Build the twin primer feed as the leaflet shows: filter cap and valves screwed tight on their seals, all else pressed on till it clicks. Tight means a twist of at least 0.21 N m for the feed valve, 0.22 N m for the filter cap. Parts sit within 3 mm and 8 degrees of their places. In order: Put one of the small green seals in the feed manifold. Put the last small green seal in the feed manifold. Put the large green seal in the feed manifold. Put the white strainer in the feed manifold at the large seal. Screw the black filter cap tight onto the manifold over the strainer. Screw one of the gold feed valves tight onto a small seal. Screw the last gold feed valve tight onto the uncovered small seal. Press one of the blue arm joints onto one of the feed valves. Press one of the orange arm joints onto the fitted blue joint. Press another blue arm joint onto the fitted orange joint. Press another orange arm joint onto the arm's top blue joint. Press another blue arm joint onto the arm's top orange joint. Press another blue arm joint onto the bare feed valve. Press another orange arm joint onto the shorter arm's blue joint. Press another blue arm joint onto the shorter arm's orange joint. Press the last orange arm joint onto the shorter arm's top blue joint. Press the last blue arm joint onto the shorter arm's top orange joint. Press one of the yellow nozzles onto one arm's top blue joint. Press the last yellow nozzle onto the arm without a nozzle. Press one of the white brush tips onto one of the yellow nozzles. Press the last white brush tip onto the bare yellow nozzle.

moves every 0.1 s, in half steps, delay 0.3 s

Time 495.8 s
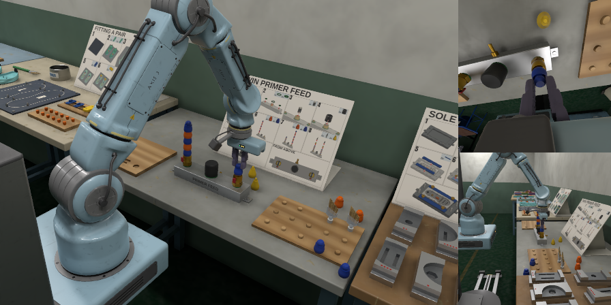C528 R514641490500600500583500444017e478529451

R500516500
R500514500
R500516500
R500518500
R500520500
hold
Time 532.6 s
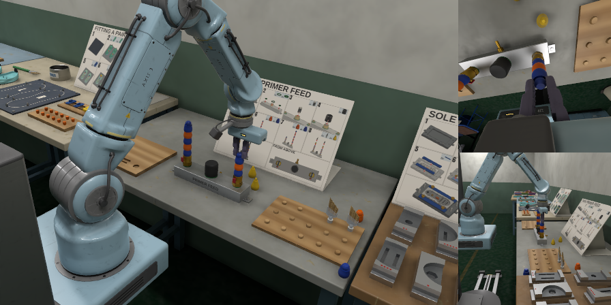C528 R515633491501600501583500444017e474525447

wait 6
R500498498500500500515
hold
hold
hold
hold
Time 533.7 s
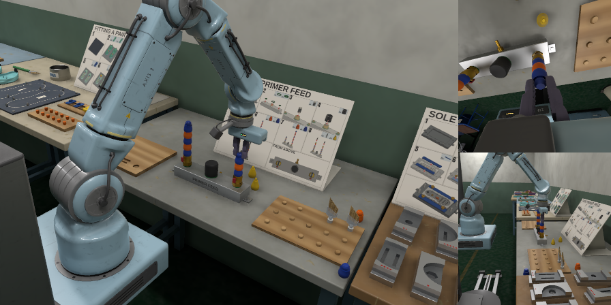C528 R514633490500600501583501444023e474525447

hold
R500500500
R498500502
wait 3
R500488500
R500476500
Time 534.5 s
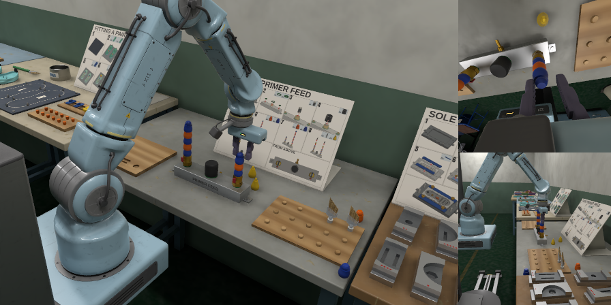C528 R514633491500600501583500444032e474525447

R506464499
R518462496
R545478488500498500500
R568498480500496500500
R582508477500484500500
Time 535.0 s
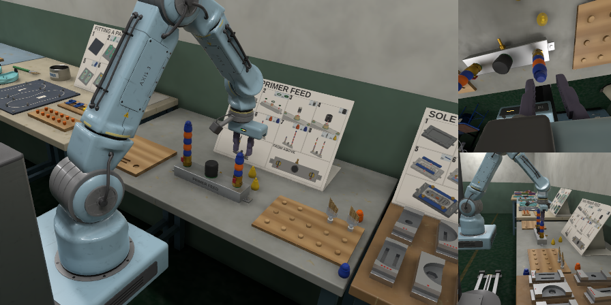C528 R515628490500600500583500444032e472524445

R585510475500472500500
R583512473500468500500
R585514471500466500500
R583512473500466500500
R585512471500466498500
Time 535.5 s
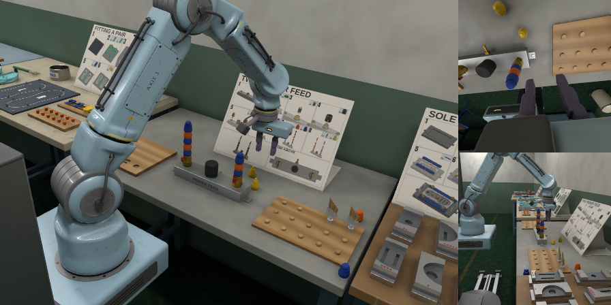C528 R535627485500600500590500457032e484529443

R585512471500466498500
R585510471500466500500
R585512473500466500500
R585512471500466500500
R585512471500468500500
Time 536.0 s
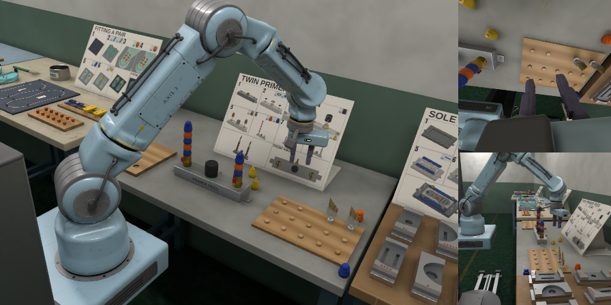C528 R558630477500600500599500488032e500539439

R587512474500466498500
R587514474500466498500
R587512472502466500500
R585516473502466500500
R579522475500468500500
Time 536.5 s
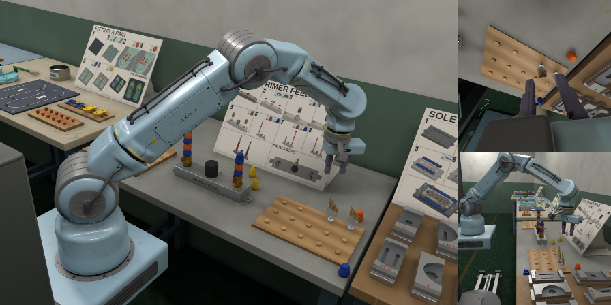C528 R579633471500600500599500517032e512550436

R554546485500480500500
R527566492500494498500
R508564497500498498500
R502554498
R500542500
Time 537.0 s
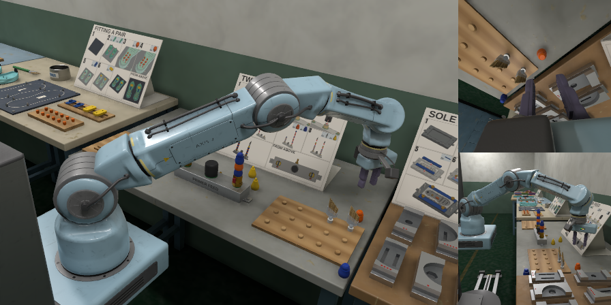C528 R600641464499600500590501544032e526575435

R500530502
R500516502
hold
hold
hold
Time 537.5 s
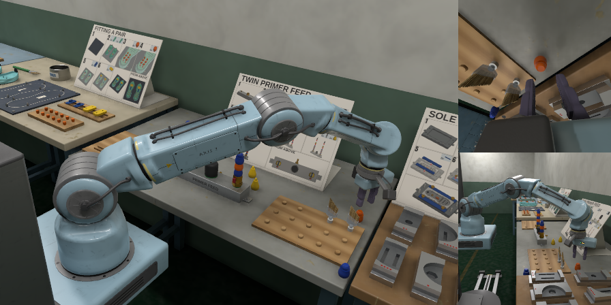C528 R601653464500600500590500544032e528579435

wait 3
R500504500
R500508500
R500512502
R500514502
R500518502
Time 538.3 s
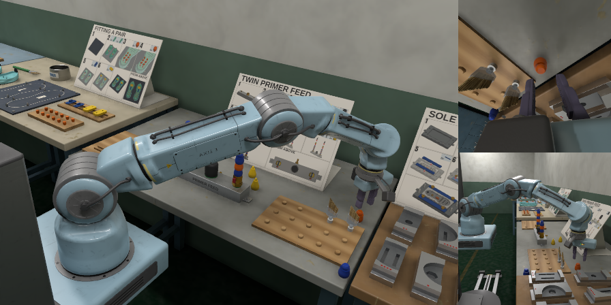C528 R601654464500600500590500544032e528579435

R502520502
R502520502
R500518502
R500514500
R500508500
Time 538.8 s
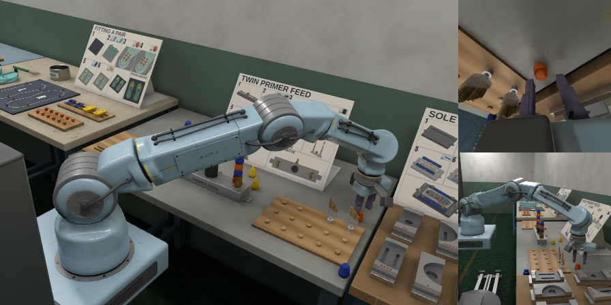C528 R601659465500600500590500545032e529582435

R500504500
hold
hold
R500500500500500500490
hold
hold
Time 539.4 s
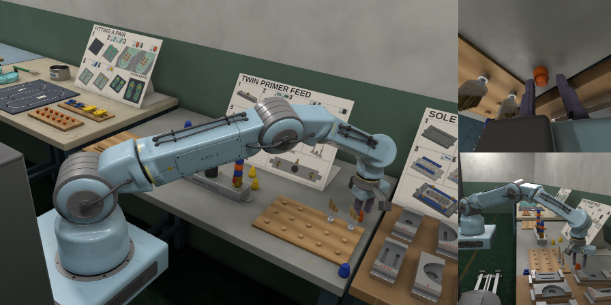C528 R601661465500600500590500544032e529583435

hold
R500500500500500500486
hold
hold
hold
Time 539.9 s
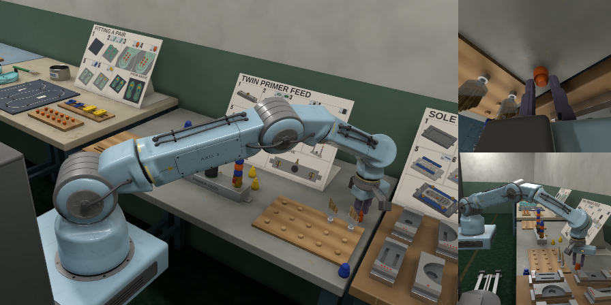C528 R601661465500600500590500544020e529583435

hold
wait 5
R500488500
R502476500
R502462498
R502452498
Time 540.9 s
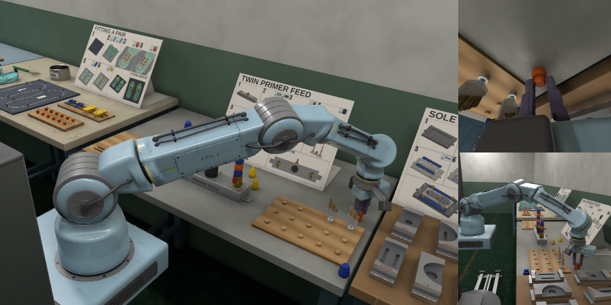C528 R601661465500600500590500544017e529583435

R502436498
R502424500500502500500
R502418500500510500500
R500416500500518500500
R498414502500524502500
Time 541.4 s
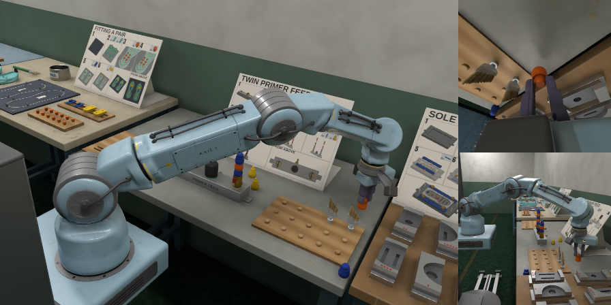C528 R601645465500600500590500544017e527576435

R491418505500528502500
R467436511500528500500
R440452517498528500500
R424472521500530500500
R419488527500530500500
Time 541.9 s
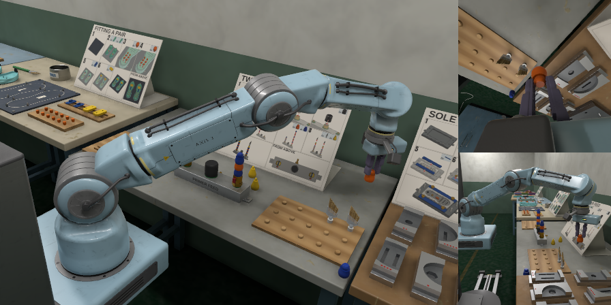C528 R600625465500600501597500525017e524571437

R417494527500528500500
R415494527500528502500
R415494525500528502500
R417494525500528500500
R417492525500528500500
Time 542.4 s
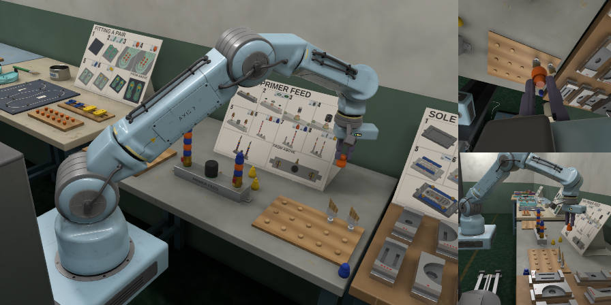C528 R579620472500600500600500498017e510548437

R417492525500530500500
R417494525500528502500
R417494525500528502500
R420494523498528500500
R417492525498528500500
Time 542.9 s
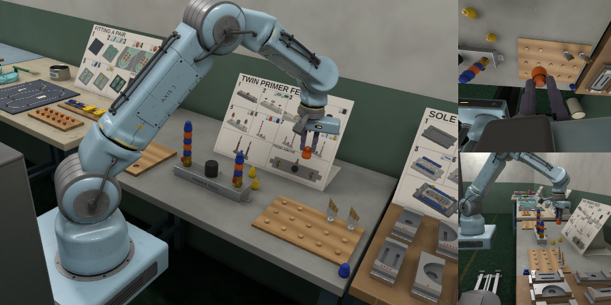C528 R554618479500600501595500468017e491532440

R417492527500526500500
R419494525500522500500
R422494523500512502500
R426496521
R436498518
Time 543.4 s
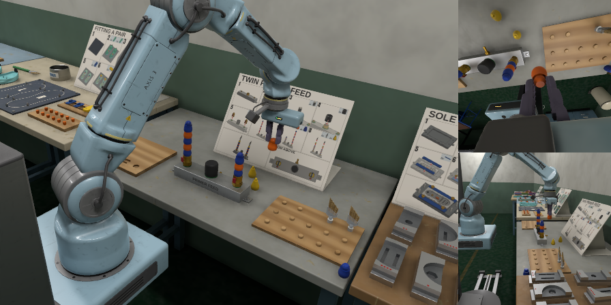C528 R533616485501600500585500447017e479525441

R446500515
R465508511
R484514505500500500500
R496510502
R498504500
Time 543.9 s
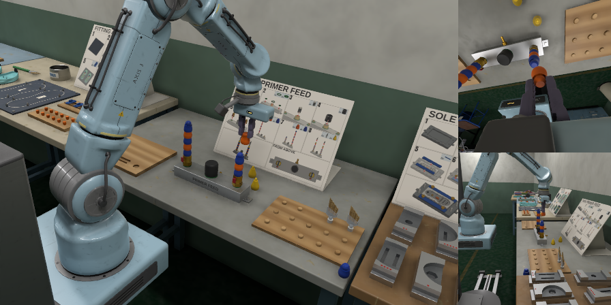C528 R516616490500600500583500445017e468521441

hold
hold
hold
hold
hold
R500502500
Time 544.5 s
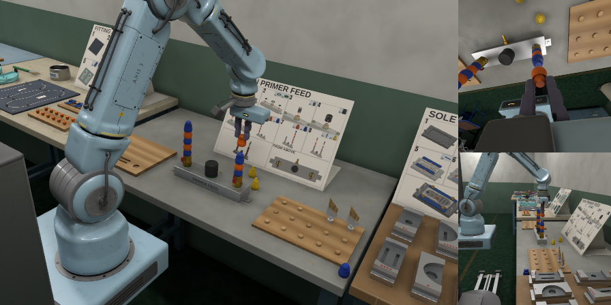C528 R515618490500600500583500445017e468521441

R500506500
R500512502
R500514502
R498514502
R498514500e510502499
R500514500
R502514500
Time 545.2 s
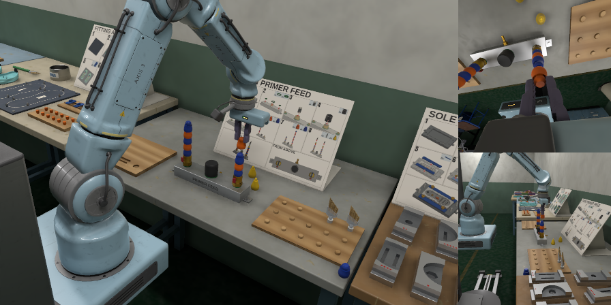C528 R514620490500600500583500445017e469521442

hold
hold
hold
R500502500
R500504500
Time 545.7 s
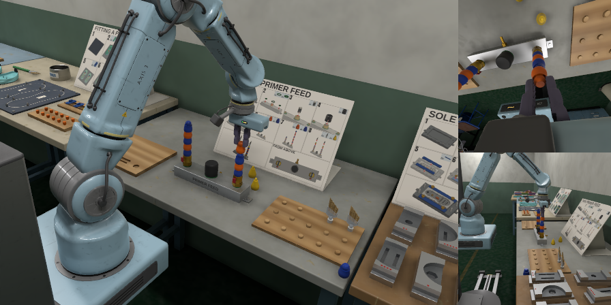C528 R514623490500600500583500445017e471522443

R500504500
R500504500
R500504500
R500504500
R500504500
R500504500
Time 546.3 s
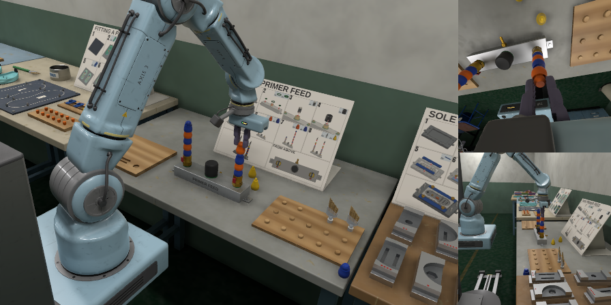C528 R514624490500600500583500445017e471522443

R500504500
R500504500
R500504500
hold
R500500500
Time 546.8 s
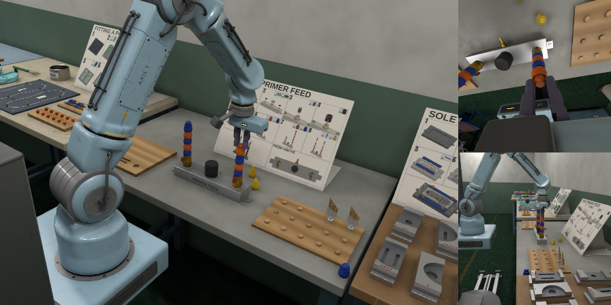C528 R514625490500600500583500445017e471523444

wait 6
R500502500
R500504500
R500506500
R500508500
R500510500
hold
R500510500
R500512500
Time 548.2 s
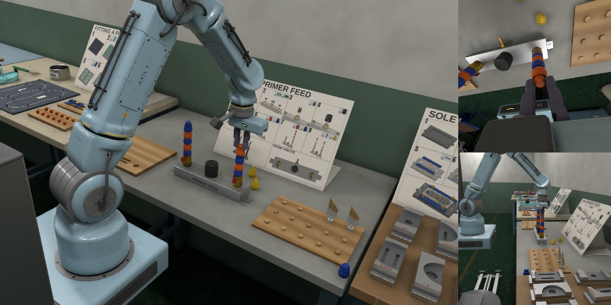C528 R514626490500600500583500445017e472523444

R500514500
R500514500
R500516500
hold
R500518500
R500516502
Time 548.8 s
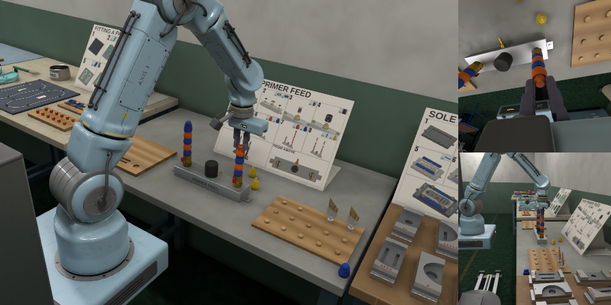C528 R514626490500600500583500444017e472523444

R500516502
R498516500
R498518500
R500520500
R500520500
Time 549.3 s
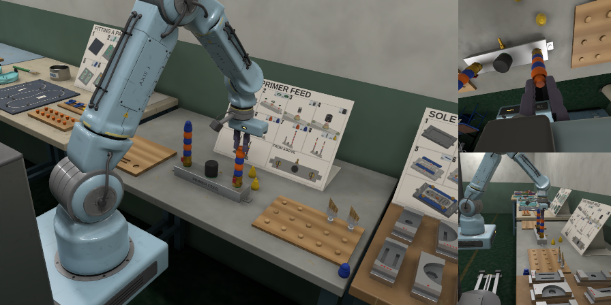C528 R515627490501600500583500444017e472523444

R500522500
R500524500
hold
R502502502500500500500
R500502500
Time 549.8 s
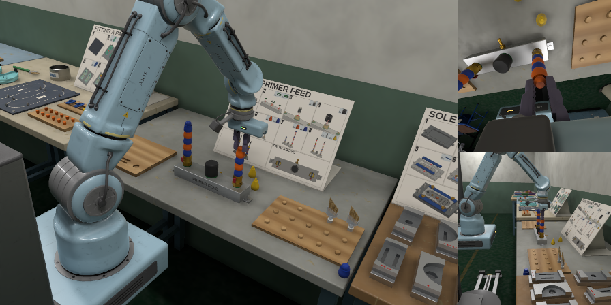C528 R514628490501600500583500444017e472524445

R500502500
hold
hold
hold
R500498498500500502500
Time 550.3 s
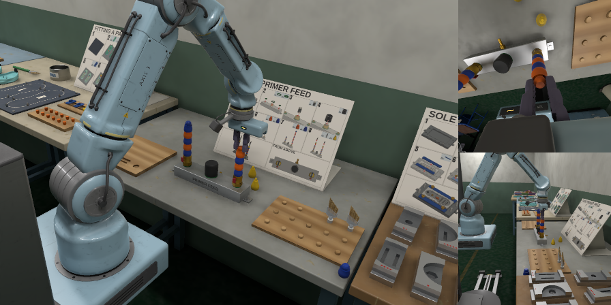C528 R514628490501600501583500444017e472523444

R500496498
hold
R500496500
hold
hold
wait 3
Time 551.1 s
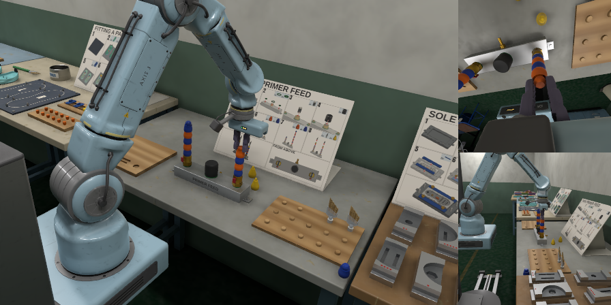C528 R514627490500600500583500444017e472523444

R500500500
hold
hold
hold
R500500500500500500515
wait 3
R500500500
R498498502
R498496502
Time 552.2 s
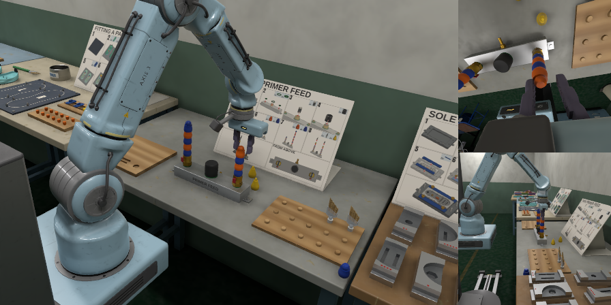C528 R514627490500600501583501444032e472523444

hold
hold
hold
R498490500
R498476500
R505464494
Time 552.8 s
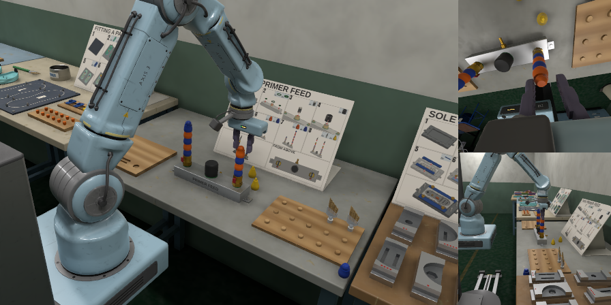C528 R514627490500600500583500444032e472523444

R514464483
R529480464
R545498448
R554510435
R554514431
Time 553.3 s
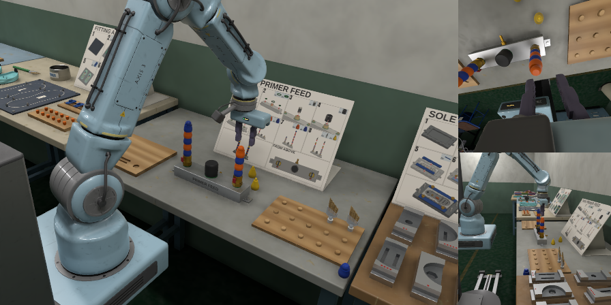C528 R516620488500600501583500444032e470521441

R554516431
R554518431
R552518430
R552514430
R554512433
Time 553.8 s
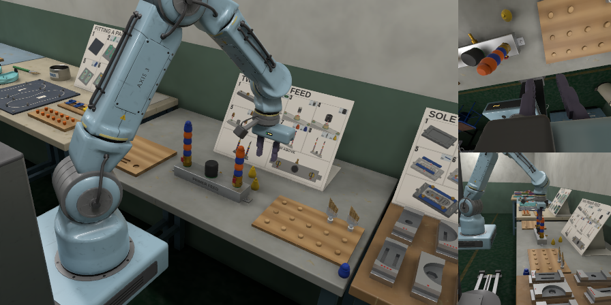C528 R532623468500600501583501444032e477522434

R554514433
R552516430
R552514430
R553516428
R555516429
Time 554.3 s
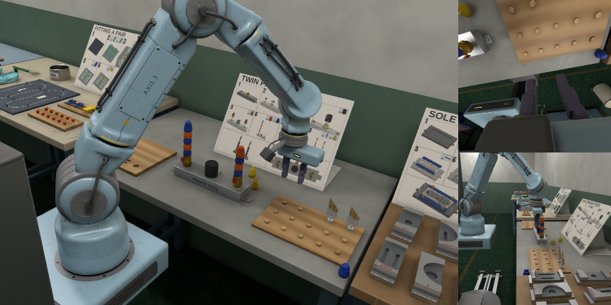C528 R545627452500600501583501444032e485525429

R554516431
R552516432
R554516433
R554516433
R552520432
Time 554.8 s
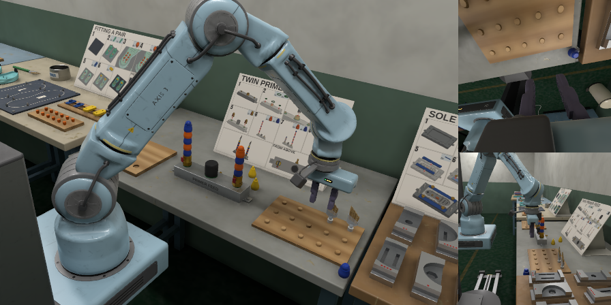C528 R560631432500600501583501444032e495530421

R548528436
R534546457
R518564480
R507566493
R500556498
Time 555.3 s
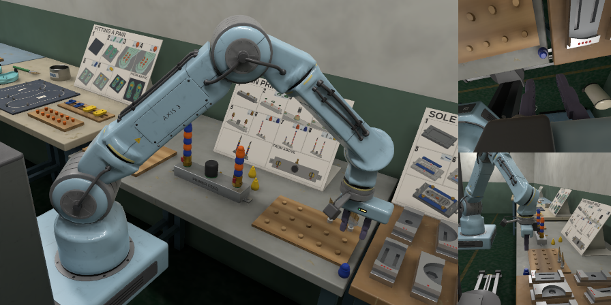C528 R575639414499600501583501444032e508541412

R498542502
R498530504
R500514502
hold
hold
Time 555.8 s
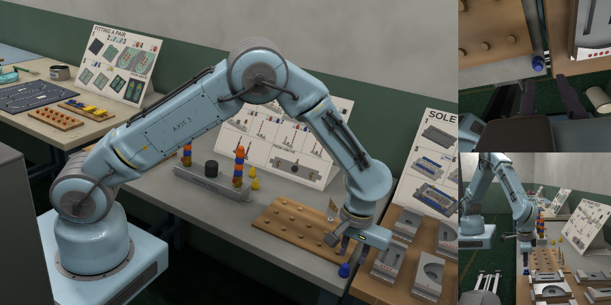C528 R575653413500600501583501444032e514548412

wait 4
R500504502500500500493
R500508502500500500491
R500512504
R500516504
R502518504
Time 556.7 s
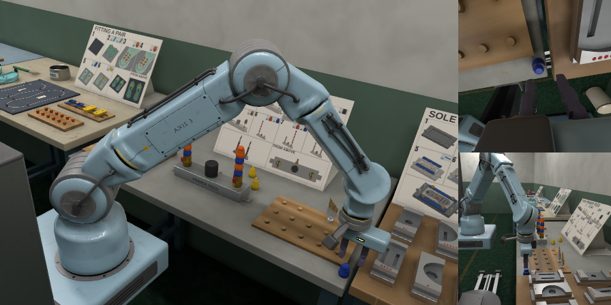C528 R575654414500600500583500444030e514548412

R502520502
R500518502
R500518502
R500512500
R500508500
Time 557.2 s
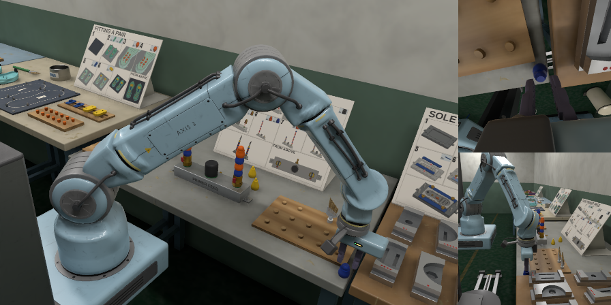C528 R575659414500600500583500444023e516551412

R500504500
hold
hold
hold
R500500498500500500485
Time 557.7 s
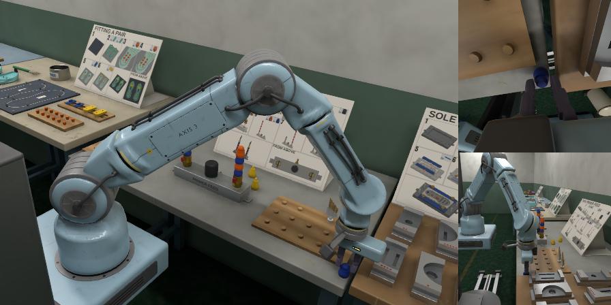C528 R575661415500600500583500444023e518553412

hold
R500500500
hold
hold
hold
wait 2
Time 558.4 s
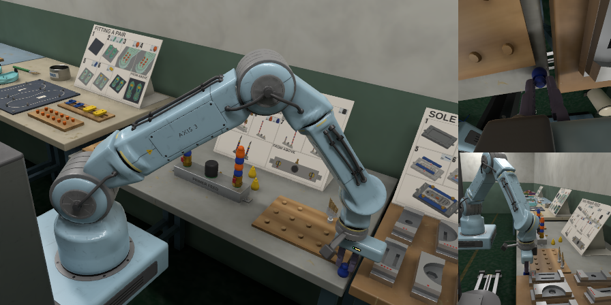C528 R575661414500600500583500444017e518553412

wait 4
R500490500
R500476500
R500460498
R500450498
R500438498
R502426500
R502418498
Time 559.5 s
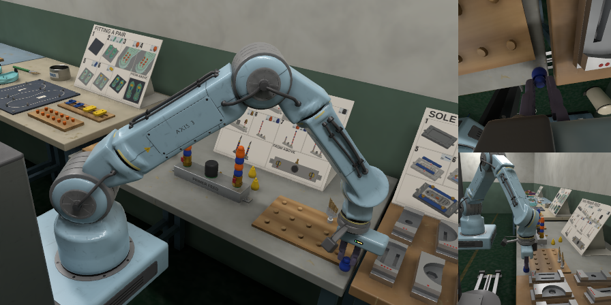C528 R576654414500600500583500444017e514548412

R502414498
R502412498
R500414502
R488422517
R473440536
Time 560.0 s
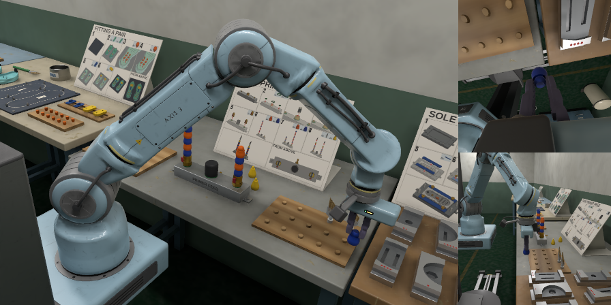C528 R576634414500600500583500444017e507540412

R459462555
R448480566
R444490569
R446494567
R446494567
